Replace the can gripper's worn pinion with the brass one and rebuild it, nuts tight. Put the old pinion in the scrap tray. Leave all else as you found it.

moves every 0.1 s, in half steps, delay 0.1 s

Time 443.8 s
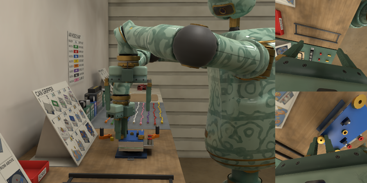C506 R486575525500600501576499564022e516493585 L494539473500600500600500496108e530492411

R502498501497608500500
R502498501497608500500
R503498500500608500500
R503498500500608500500
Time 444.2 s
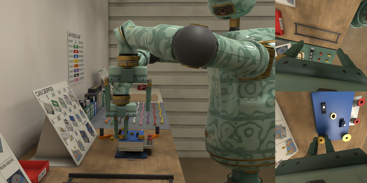C506 R486575525500600500599500487022e516494586 L493539473500600500600500495108e530492411

R503498500500608500500
R503498500498608499500e499514507
R503498500498608499500
R503498500498608499500
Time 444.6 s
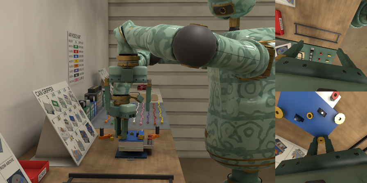C506 R486575525500600500558500419022e516497587 L493539473500600500600500495108e530492412

R503498500498608499500
R504498498498602499500
R504498498498578499500
R504498498498552499500
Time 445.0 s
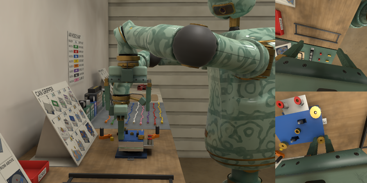C506 R486575525500600501489501401022e516498587 L493539474500600500600500495108e530492412

R504498498498542499500
R504498498497540500500
R504498498497538500500
R504498498498538499500
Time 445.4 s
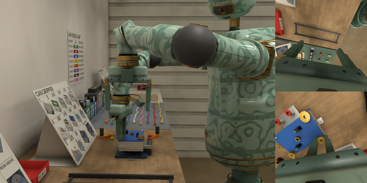C506 R486575525500600501459500409022e516499588 L493539473500600500600500495108e530492412

R504498498498540499500
R504498498498540499500
R504498498498540499500
R504498498498538499500
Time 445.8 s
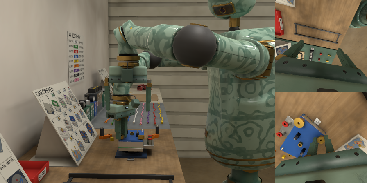C506 R486575525500600501434500425022e516500588 L493539474500600500600500495108e530492412

R504498498500530500500
R503498500500498500500
hold
hold
